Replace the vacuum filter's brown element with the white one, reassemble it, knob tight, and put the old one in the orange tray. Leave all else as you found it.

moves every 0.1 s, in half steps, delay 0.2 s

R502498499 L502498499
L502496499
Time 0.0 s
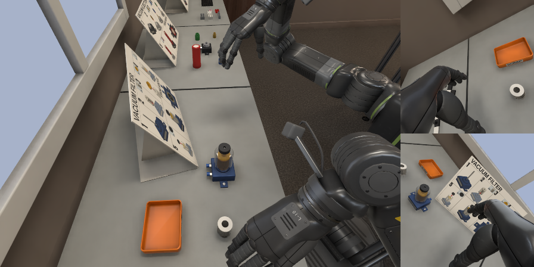C548 R530578390500600500409500459096t515488623i521606624m504606625r487607622l472604602e572593439 L522602273500600500591500541096t515512623i521394624m504394625r487393622l472396602e591601241

Re509496507 L504490499
R502498499e516492511 L504484499e501494511
R504498499e523488515 L504478499e502490515
Re526484518 L504476501e504486516
Re532478519 L504472501499500502500e506478514
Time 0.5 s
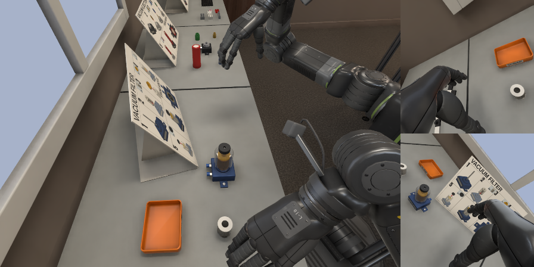C548 R530578390500600500409500459096t515488623i521606624m504606625r487607622l472604602e574592441 L523600273500600500591500541096t515512623i521394624m504394625r487393622l472396602e591600242

Re537472523 L504468499e509474513
Re543466524 L503464497e508468515
R502500499e545462525 L502462499e508464515
Re545460525 L502460499e508460515
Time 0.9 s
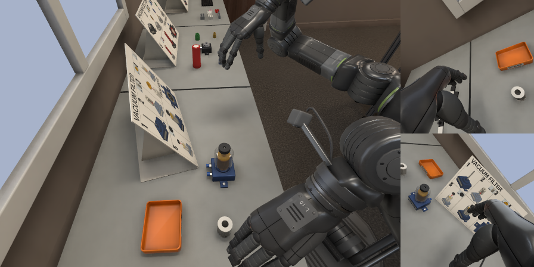C548 R530578390500600500409500459096t515488623i521606624m504606625r487607622l472604602e581586445 L523592273500600500591500541096t515512623i521394624m504394625r487393622l472396602e593594245

Re544456522 L502458499e508458515
Re542454522 L502454499e508456517
Re540452519 L502454499e508456517
Re538452519 L502454499e508456515
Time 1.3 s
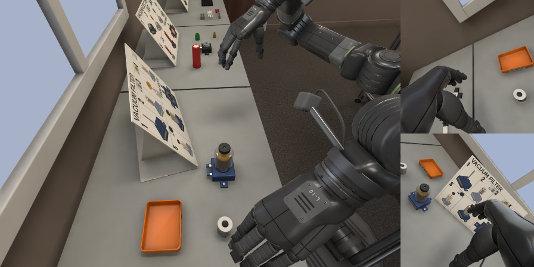C548 R530579390501600500409501459096t515488623i521606624m504606625r487607622l472604602e590577449 L523585273500600500591500541096t515512623i521394624m504394625r487393622l472396602e595586248

Re537450516 L502454499e506454514
Re533450515 L502456499e506456514
R502496499e532450513 L502460499e506458514
Re530448512 L501460498500500500500e507458512
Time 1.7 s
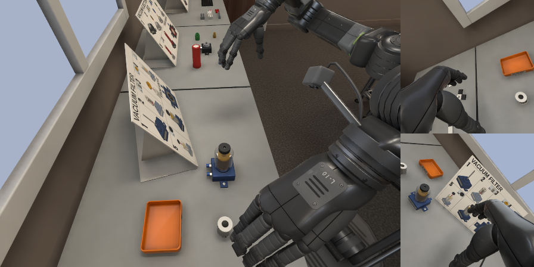C548 R530579390501600500409501459096t515488623i521606624m504606625r487607622l472604602e597567453 L523575273500600500591500541096t515512623i521394624m504394625r487393622l472396602e597576250

Re526452511 L501462498e505462512
Re521460508 L502466499e503468511
Re517468507 L502470499e501474511
R502494499e513470506 L502472499e501476511
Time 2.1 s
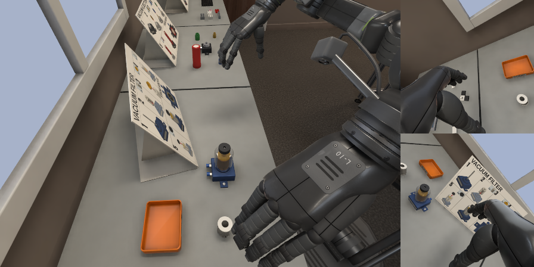C548 R530579390501600500409501459096t515488623i521606624m504606625r487607622l472604602e601557455 L523567273500600500591500541096t515512623i521394624m504394625r487393622l472396602e598569252

Re511476505 L502478499e501482511
L502482499e499486510
L503488497e497492510
Le497498510
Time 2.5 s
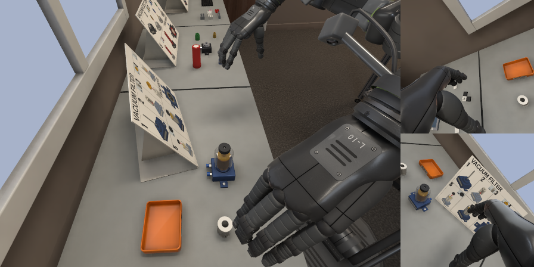C548 R530578390500600500409500459096t515488623i521606624m504606625r487607622l472604602e603552455 L523563273500600500591500541096t515512623i521394624m504394625r487393622l472396602e598565254

L502496499500500500500
hold
hold
hold
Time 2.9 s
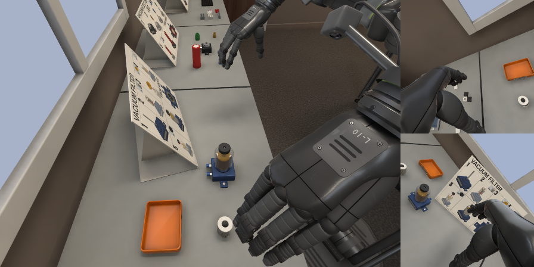C548 R530578390500600500409500459096t515488623i521606624m504606625r487607622l472604602e603551455 L522562273500600500591500541096t515512623i521394624m504394625r487393622l472396602e598565255

hold
Rr500497501
Ri501500500m501500500r500476499l501488505
Ri502500500m502500500r501442481l505457504
Ri502500500r502441455l507438480
Rr503464451l505451456
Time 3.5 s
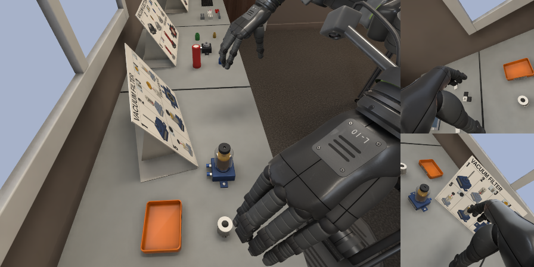C548 R530578390500600500409500459096t515488623i523605624m505606625r488561612l475573609e603551455 L522562273500600500591500541096t515512623i521394624m504394625r487393622l472396602e598565255

Rr501490468l503479459
Rr501499489l501498479
Rl500501492
R502500492500502500500t500503501i500493501m500496500r500500496l500501495
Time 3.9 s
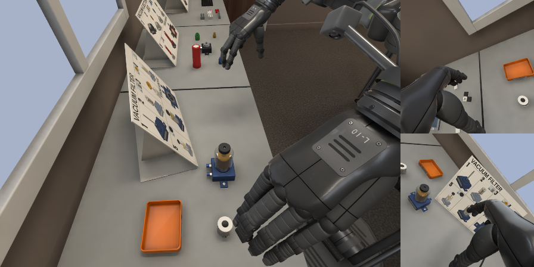C548 R530578390500600500409500459096t515488623i523606624m506606625r490540570l479538564e603551455 L522562273500600500591500541096t515512623i521394624m504394625r487393622l472396602e598565255

R497508474500506500500t500509501i500488501m500491500
R491516458500512500500t500512501i501486500m500488500
R486518453500514500500t500511500i501489500m500488500
R484520452499514502500t500510500i500495500m500489500
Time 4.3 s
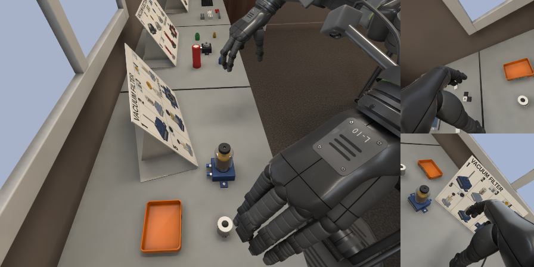C548 R529580386500600500407500463084t515496624i523593625m506598625r490540567l479539559e599553454 L523562273500600500591500541096t515512623i521394624m504394625r487393622l472396602e598565255

R486522453501514502500t500506500i500497500m500495500
R486522453502514501500m501500500
R486520453500514500500t500510500i500494500m500497500r500501498l500500499
R486520453500516500500t500501500i500499500m500499500r500501500l501500500
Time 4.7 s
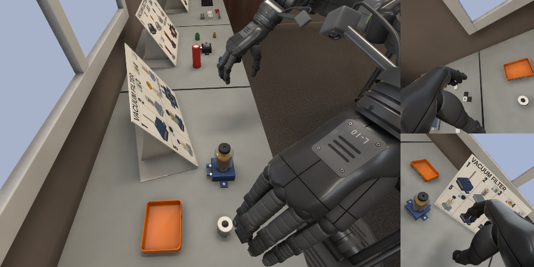C548 R525585376500600500404500473067t515506624i524587625m506589625r490540567l479539559e588557448 L522562273500600500591500541096t515512623i521394624m504394625r487393622l472396602e598565255

R488520453500516500500i500501500m500498500l500500501
R488520453500514500500
R488520453499514502500
R488520453499514502500
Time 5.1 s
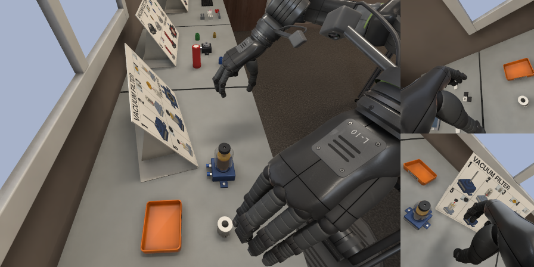C548 R521591365501600500401500485065t515507624i524586625m506587625r490541567l478539560e578561440 L522562273500600500591500541096t515512623i521394624m504394625r487393622l472396602e598565255

R488520453500514500500
R488520453502514501500
R489520451502514501500
R491518452500514500500
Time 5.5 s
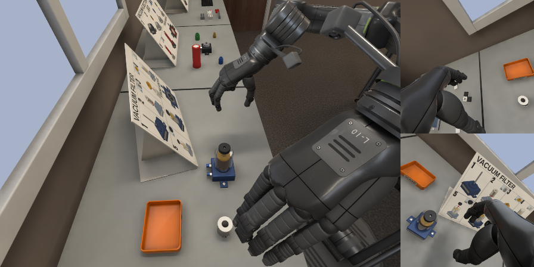C548 R518595357500600500400500494065t515507624i524587625m506587625r490541567l478539560e569566431 L522562273500600500591500541096t515512623i521394624m504394625r487393622l472396602e598565255

R490518454499514502500
R490518454499514502500
R490518454500514500500
R491516458500512500500
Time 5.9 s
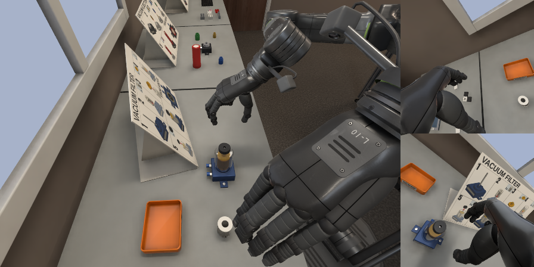C548 R515600346500600500400500506065t515507624i524587625m506587625r490541567l478539560e562570420 L522562273500600500591500541096t515512623i521394624m504394625r487393622l472396602e598565255

R494508476
hold
hold
hold
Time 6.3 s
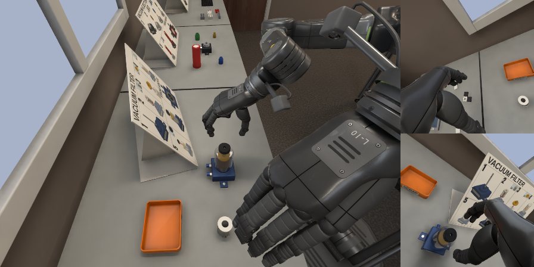C548 R514602341500600500401500510065t515507624i524587625m506587625r490541567l478539560e559572414 L522562273500600500591500541096t515512623i521394624m504394625r487393622l472396602e598565255

hold
R503496497
R505496495
hold
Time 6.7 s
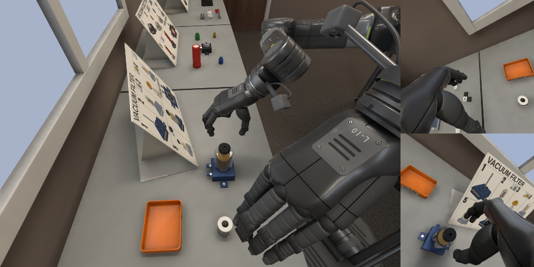C548 R514602341500600500401500510065t515507624i524587625m506587625r490541567l478539560e559572414 L522562273500600500591500541096t515512623i521394624m504394625r487393622l472396602e598565255

R504496499
hold
hold
R499512496t500504500i500496500m500496500
R496526491t500505500i500494500m500495500
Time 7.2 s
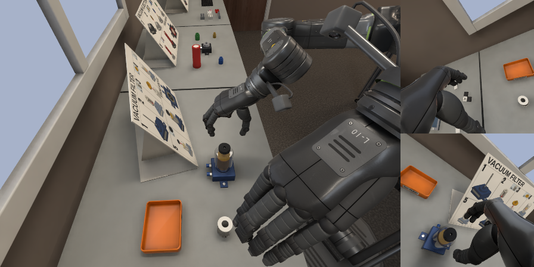C548 R514602341500600500401500510065t515507624i524587625m506587625r490541567l478539560e559571414 L522562273500600500591500541096t515512623i521394624m504394625r487393622l472396602e598565255

R497534489t500505500m500495500
R496532491t500505500r500500499l501500499
R498528493t501522497i499490499m500489498r500500497l501500498
R501524496t500503500i500496500m500496500r500499500l501500500e501504498
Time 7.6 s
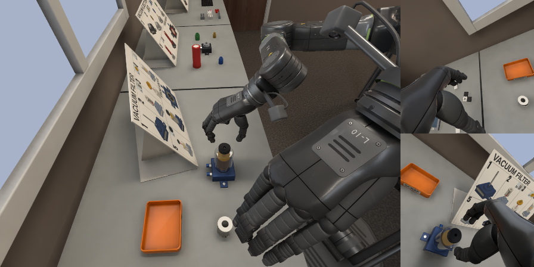C548 R513609340500600500400500510054t515512624i524581625m506582625r490541566l478539560e559574412 L522562273500600500591500541096t515512623i521394624m504394625r487393622l472396602e598565255

R502522499t500511499i500493500m500493499r500500499l500500499
R502520499t499492501i500502501m500502501r500500501l500500501
R504522499
R502520499i500503500
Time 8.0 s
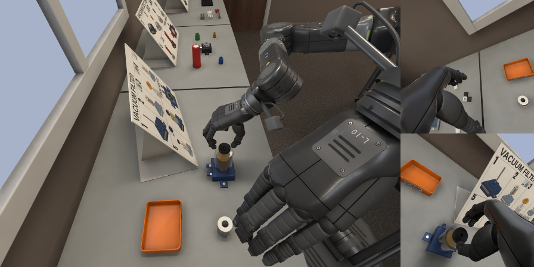C548 R513614339500600500401500510039t515521624i523575626m506575625r490540565l479539559e560576413 L522562273500600500591500541096t515512623i521394624m504394625r487393622l472396602e598565255

R502510501
hold
hold
hold
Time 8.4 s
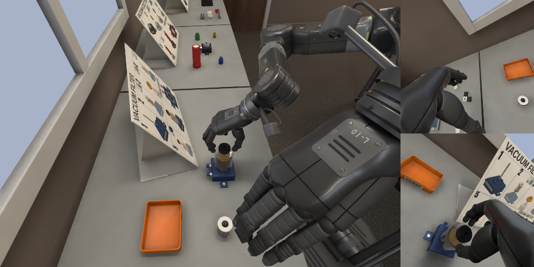C548 R513617339500600500400500510046t515516624i524577625m506577625r490540566l479539559e560577413 L522562273500600500591500541096t515512623i521394624m504394625r487393622l472396602e598565255

R504498499t501504500i500499500m500499500
Rt501513498i500494499m500494498r500500498l500500499
Rt500504500i500499500m500498500r500499500l501500500
Rt501512498i500494499m500494499r500500498l500500499
R502496499t502521494i499490498m500490497r500500497l500500497
Rt504535487i498482496m499483494l500500497
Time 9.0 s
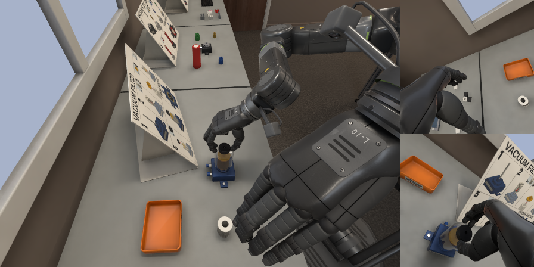C548 R513617339500600500400500510036t515523624i524574625m506574625r490540565l479539559e560577413 L522562273500600500591500541096t515512623i521394624m504394625r487393622l472396602e598565255

Rt505540481i498482495m499483493r500500497
Rr500500497l501501498
Rt505542479i498479493m500480492l501501498
Rr500500497l501501498
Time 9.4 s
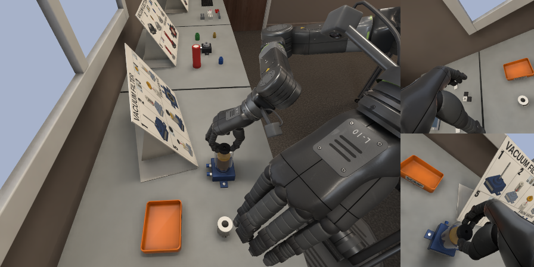C548 R514617339500600500400500510025t516528623i523568624m505568623r490540561l479539556e560577413 L523562273500600500591500541096t515512623i521394624m504394625r487393622l472396602e598565255

Rl500500498
Rr500501497l500500498
hold
R501496498500496500500
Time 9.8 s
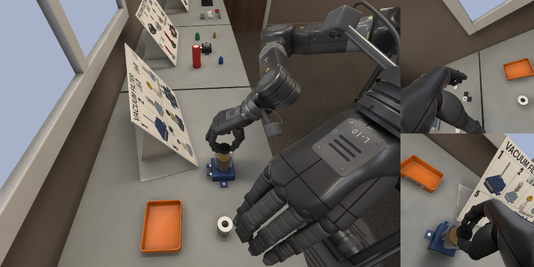C548 R513617339500600500400500510024t516528624i524567624m506567624r490540559l479540553e560577413 L522562273500600500591500541096t515512623i521394624m504394625r487393622l472396602e598565255

R501496498499486502500t505543478r500501499l500501499
R501496498499478502500
R501496498499476502500
R501496498500470500500r499502499l500501499
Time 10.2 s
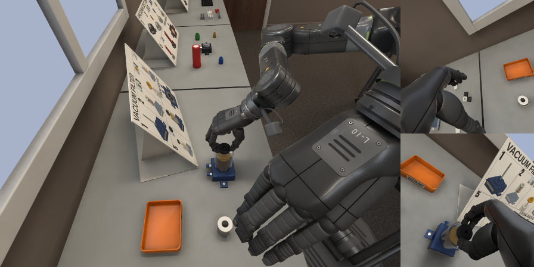C548 R513617339500600500400500501024t516528624i524567624m506567624r490541557l478541552e561577415 L522562273500600500591500541096t515512623i521394624m504394625r487393622l472396602e598565255

R501496498500456500500
R501496498499446502500
R501496498499442502500
R501496498499444502500
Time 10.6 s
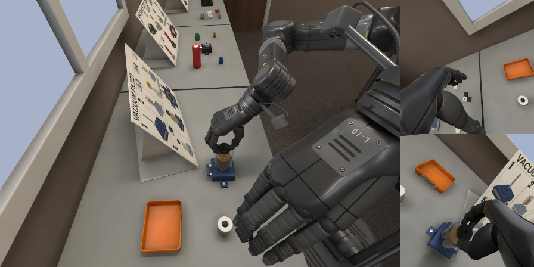C548 R513617339500600500404500473024t516528624i524567624m506567624r490543556l478542551e564575421 L522562273500600500591500541096t515512623i521394624m504394625r487393622l472396602e598565255

R501496498499444502500e512484524
R501496498500442500500
R501498498500444500500
R501498496498444501500
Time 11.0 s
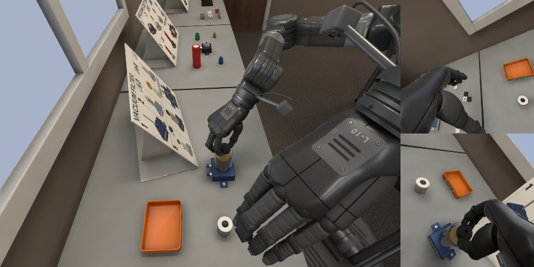C548 R513617340500600500419500441024t516528623i524567624m506567624r490543556l478542551e566572426 L522562273500600500591500541096t515512623i521394624m504394625r487393622l472396602e598565255

R501498496498444501500
R501498496500444500500
R501496496500442500500
R503496497500442500500
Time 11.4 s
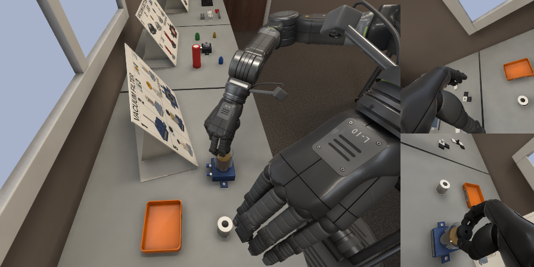C548 R513617340500600500448500414024t516528623i524567624m506567624r490543556l478542551e566572426 L522562273500600500591500541096t515512623i521394624m504394625r487393622l472396602e598565255

R503496497498442499500
R505496497500442500500
R505496495499444502500
R505496495500444500500e478500461
